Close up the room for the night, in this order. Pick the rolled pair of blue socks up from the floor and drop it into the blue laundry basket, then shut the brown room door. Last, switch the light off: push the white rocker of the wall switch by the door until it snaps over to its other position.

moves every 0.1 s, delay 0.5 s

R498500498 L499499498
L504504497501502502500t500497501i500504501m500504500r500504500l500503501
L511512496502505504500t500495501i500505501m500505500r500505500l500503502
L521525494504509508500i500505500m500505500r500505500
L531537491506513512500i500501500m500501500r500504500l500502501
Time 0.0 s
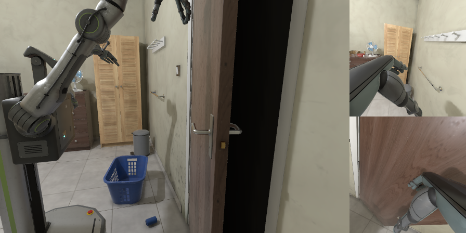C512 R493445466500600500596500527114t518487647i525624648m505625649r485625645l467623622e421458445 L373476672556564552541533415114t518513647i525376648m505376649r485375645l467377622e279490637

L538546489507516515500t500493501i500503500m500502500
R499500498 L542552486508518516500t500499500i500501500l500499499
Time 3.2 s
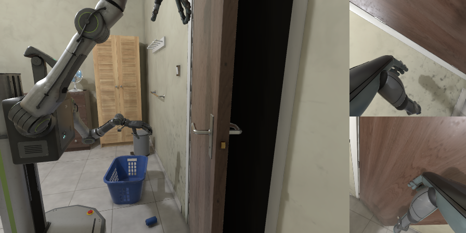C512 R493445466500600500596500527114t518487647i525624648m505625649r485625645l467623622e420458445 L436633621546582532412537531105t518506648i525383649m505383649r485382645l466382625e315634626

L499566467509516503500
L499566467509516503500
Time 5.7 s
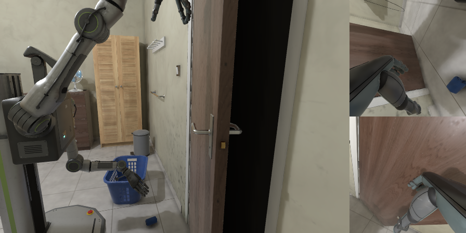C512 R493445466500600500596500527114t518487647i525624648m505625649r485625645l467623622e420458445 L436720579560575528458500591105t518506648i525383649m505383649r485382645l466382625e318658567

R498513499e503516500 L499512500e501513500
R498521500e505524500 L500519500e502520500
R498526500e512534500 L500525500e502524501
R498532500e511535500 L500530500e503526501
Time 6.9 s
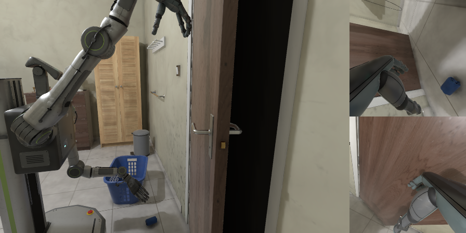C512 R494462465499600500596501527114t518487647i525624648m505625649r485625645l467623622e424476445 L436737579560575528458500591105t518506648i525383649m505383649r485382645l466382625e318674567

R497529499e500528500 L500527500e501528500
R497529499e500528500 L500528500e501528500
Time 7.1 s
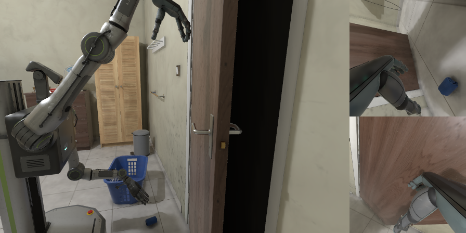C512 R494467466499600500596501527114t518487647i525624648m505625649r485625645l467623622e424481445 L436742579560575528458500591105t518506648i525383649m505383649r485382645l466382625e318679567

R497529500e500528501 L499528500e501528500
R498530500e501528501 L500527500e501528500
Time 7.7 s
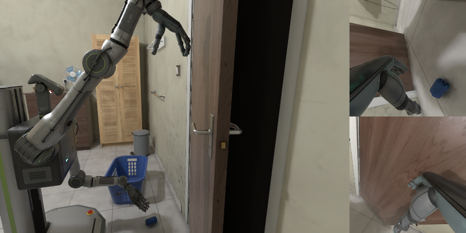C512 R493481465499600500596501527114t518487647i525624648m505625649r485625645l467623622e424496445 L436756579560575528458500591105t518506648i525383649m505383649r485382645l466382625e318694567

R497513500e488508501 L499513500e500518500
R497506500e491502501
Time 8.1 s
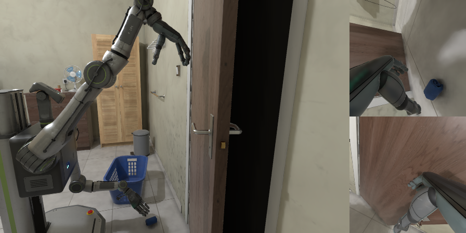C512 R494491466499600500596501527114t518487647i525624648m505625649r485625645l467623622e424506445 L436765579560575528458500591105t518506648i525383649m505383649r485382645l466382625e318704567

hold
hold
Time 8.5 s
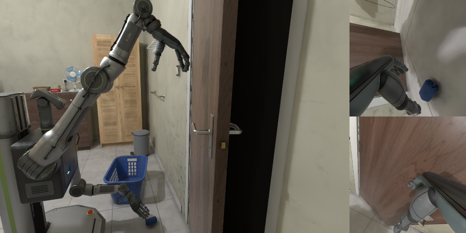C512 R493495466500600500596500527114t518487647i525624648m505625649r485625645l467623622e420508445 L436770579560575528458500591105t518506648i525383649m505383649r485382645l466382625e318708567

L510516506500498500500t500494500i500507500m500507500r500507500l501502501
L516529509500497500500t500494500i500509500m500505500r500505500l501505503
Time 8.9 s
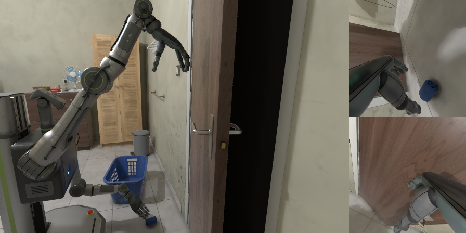C512 R493495466500600500596500527114t518487647i525624648m505625649r485625645l467623622e421508445 L436770579560575528458500591105t518505648i525383649m505383649r485382645l466381625e318708567

L522544513t500494501m500502500l500504502
L519539511500498500500t500499500i500500499m500501500r500501500
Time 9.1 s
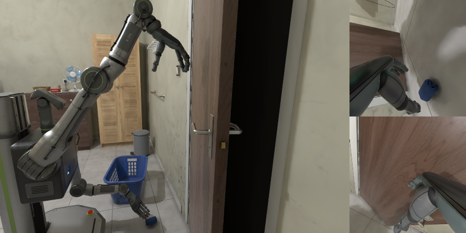C512 R493495465500600500596500527114t518487647i525624648m505625649r485625645l467623622e420508445 L438772580560575528457500590096t518501648i525387650m505387649r485386645l467382625e320708568

L515531509t500499500i500499500l500503501
L511523506t500502500i500501500m500501500
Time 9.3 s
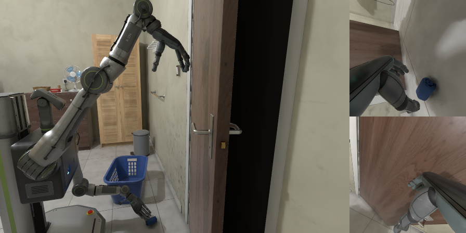C512 R493495466500600500596500527114t518487647i525624648m505625649r485625645l467623622e420508445 L441779582559575529455500589089t518497648i525391649m505389649r485389645l467386627e325708570

L508516505
L505509503l500501501
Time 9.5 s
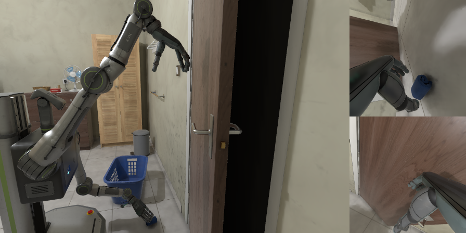C512 R493495466500600500596500527114t518487647i525624648m505625649r485625645l467623622e420508445 L446788585559575531453500588083t518493648i525393649m505392649r485393645l467388628e332706572

Ll500500501
hold
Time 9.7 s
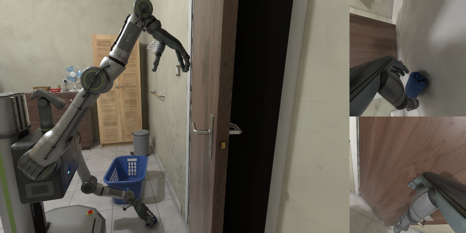C512 R493495466500600500596500527114t518487647i525624648m505625649r485625645l467623622e420508445 L448793586558575531453500588084t518494648i525392649m505392649r485393645l467390629e339705575

Lt500499500i500502500m500502500r500502500l500504501
Lt500496500i500505500m500505500r500505500l500505501
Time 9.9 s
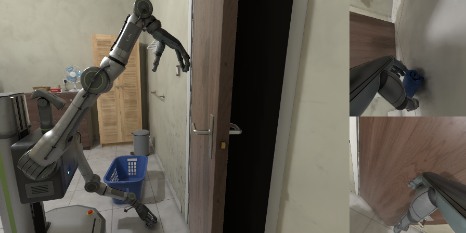C512 R493495466500600500596500527114t518487647i525624648m505625649r485625645l467623622e420508445 L450797587558575531453500588084t518495648i525393649m505393649r485393645l467391629e344703576

Li500505500m500505500r500505500l500503500
Lt500496500i500505500m500505500r500505500l499499499
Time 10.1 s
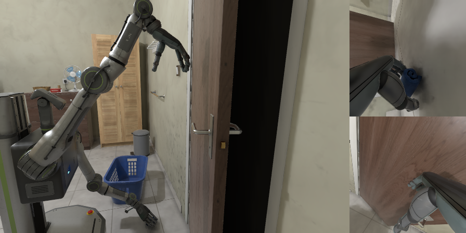C512 R493495466500600500596500527114t518487647i525624648m505625649r485625645l467623622e420508445 L450797587558575531453500588084t518495648i525393649m505393649r485393645l467391629e346703577

Lt500496500i500505500m500505500r500505500l499497498
Lt500496500i500505500m500505500r500505500l499496498
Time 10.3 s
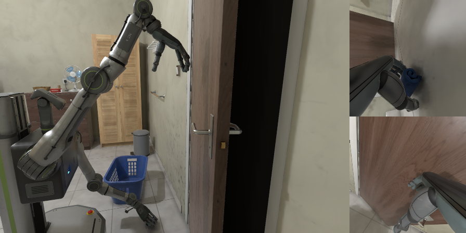C512 R493495466500600500596500527114t518487647i525624648m505625649r485625645l467623622e420508445 L450797587558575531453500588084t518495648i525394649m505393649r485393645l467394630e346703577

Lt500496500i500505500m500505500r500505500l499496498
Lt500496500i500505500m500505500r500505500l499494498
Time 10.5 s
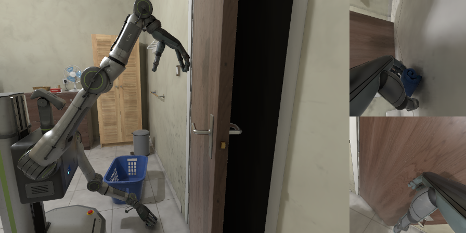C512 R493495466500600500596500527114t518487647i525624648m505625649r485625645l467623622e420508445 L450797587558575531453500588077t518492648i525398649m505397649r485397645l468400632e346703577

Lt500496500i500505500m500505500r500505500l499491498
Li500501500m500501500r500504500
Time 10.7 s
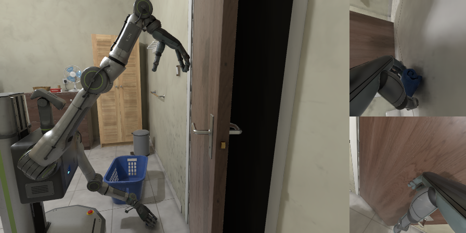C512 R493495466500600500596500527114t518487647i525624648m505625649r485625645l467623622e420508445 L450797587558575531453500588072t518490648i525401649m505400649r485400645l468401632e346703577

Lt500488499i500504499m500501499
Lt501480498i500508499m500503499l499498499
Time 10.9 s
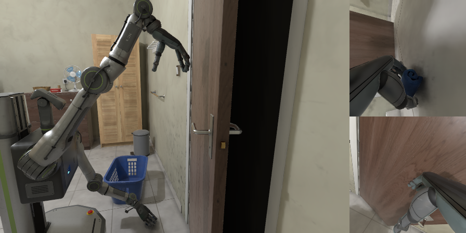C512 R493495466500600500596500527114t518487647i525624648m505625649r485625645l467623622e420508445 L450797587558575531453500588067t518488648i525404649m505403649r485403645l468401632e346703577

Lt501480498i500510499m500505499
Lt501480498i500513499m500509499r500502500
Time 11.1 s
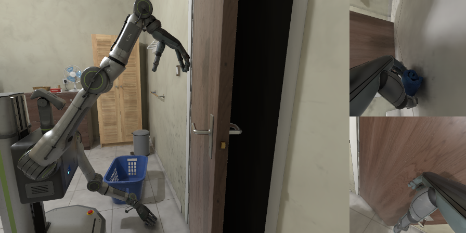C512 R493495466500600500596500527114t518487647i525624648m505625649r485625645l467623622e420508445 L450797587558575531453500588064t518488648i525406649m505405649r485406645l468399631e346703577

Lt501482497i500514498m500510498r500504500
Lt501482497i500514498r500504500
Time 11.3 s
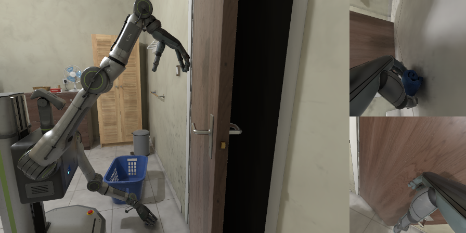C512 R493495466500600500596500527114t518487647i525624648m505625649r485625645l467623622e420508445 L450797587558575531453500588063t518486648i525406649m505404649r485408645l468395630e346703577

Lt501481497m500508499r500503500
hold
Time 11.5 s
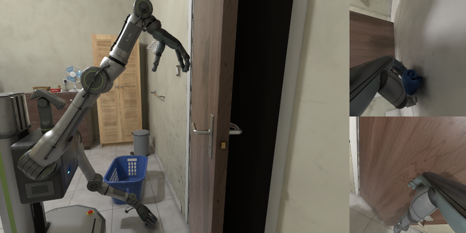C512 R493495466500600500596500527114t518487647i525624648m505625649r485625645l467623622e420508445 L450797587558575531453500588060t518482648i525405649m505404649r485408645l468397631e346703577

L500498500t501481497i499513499m500508499r500502500
L500490500500501499500
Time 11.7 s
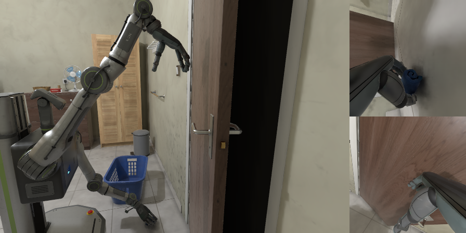C512 R493495466500600500596500527114t518487647i525624648m505625649r485625645l467623622e420508445 L450797587558575531453500588056t518481648i525407649m505406649r485410645l468398631e346703577

L499479500499502497500t501482497i500513499m500508499r500503500
L498465502498502496500t502481497i500513498
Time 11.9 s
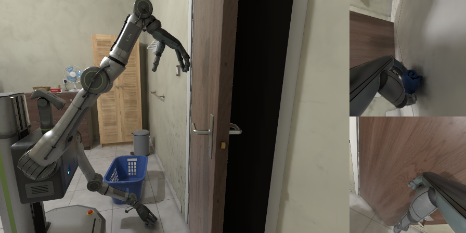C512 R493495466500600500596500527114t518487647i525624648m505625649r485625645l467623622e420508445 L450797587558575531453500588052t518479648i525410649m505408649r485413645l468398631e346703577

L497455505498502495500
L496447510498503495500
L495444513498503495500
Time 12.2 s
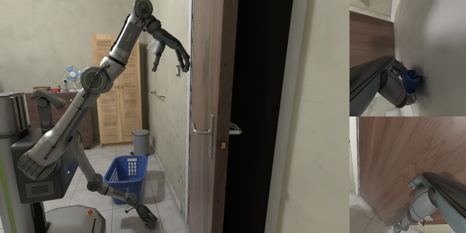C512 R493495466500600500596500527114t518487647i525624648m505625649r485625645l467623622e420508445 L450797587558575531453500588050t518478648i524411649m505410649r486414645l468398631e346703577

L494446515498502496500t501481496i500514497m500508498r500503500
L494451516499502497500
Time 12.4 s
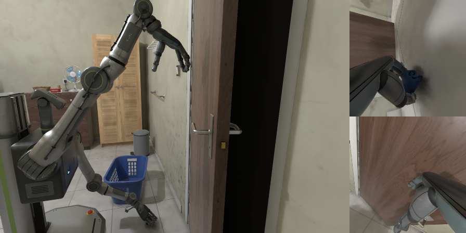C512 R493495466500600500596500527114t518487647i525624648m505625649r485625645l467623622e420508445 L450793587560574530454502589048t518478648i525412649m505411649r486415645l468398631e341704577

L494462513
L496472511500501498500
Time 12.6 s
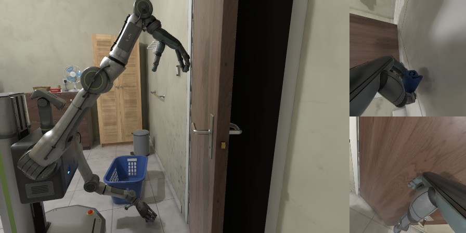C512 R493495466500600500596500527114t518487647i525624648m505625649r485625645l467623622e420508445 L449783588563573528455504589046t518476648i525412649m505412649r486416645l468398631e335705577

L498484506
L499492503
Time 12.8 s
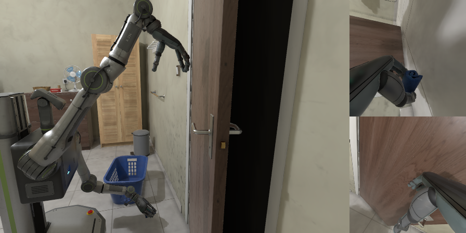C512 R493495466500600500596500527114t518487647i525624648m505625649r485625645l467623622e420508445 L448773591565571526457506590045t518475648i525413649m505413649r486417645l468398631e330705579

hold
hold
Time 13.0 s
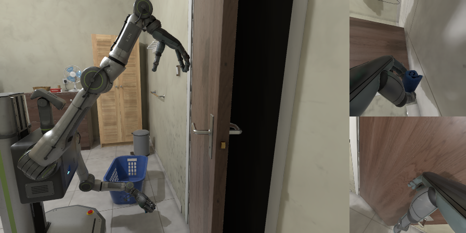C512 R493495466500600500596500527114t518487647i525624648m505625649r485625645l467623622e420508445 L448767593566571525458507590043t518475648i525414649m505413649r486418645l468398631e327705582

L498489505
L497479510500501499500
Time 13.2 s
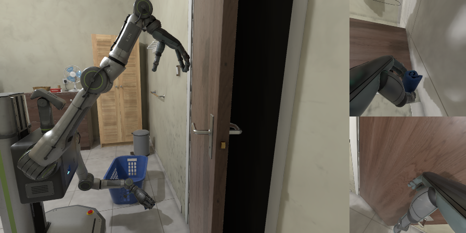C512 R493495466500600500596500527114t518487647i525624648m505625649r485625645l467623622e420508445 L447763594567570525458508591043t518475648i525414649m505414649r486418645l468398631e325705583

L494465518
L492455522500502499500
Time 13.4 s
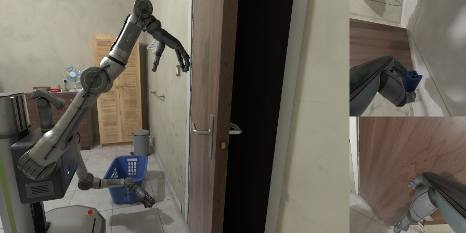C512 R493495466500600500596500527114t518487647i525624648m505625649r485625645l467623622e420508445 L447762595567570525458508591042t518474647i525415649m505414649r486418645l468398631e325705584

L490447527t503483497
L489443529500501499500
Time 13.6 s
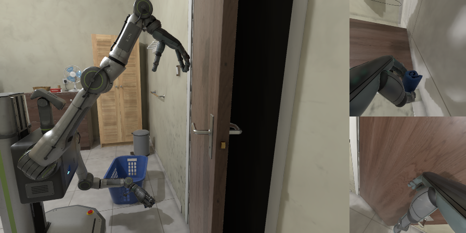C512 R493495466500600500596500527114t518487647i525624648m505625649r485625645l467623622e420508445 L447762595567570525458508591042t518474647i525415649m505414649r486418645l468398631e325705584

L487443532
L484443533501501500500
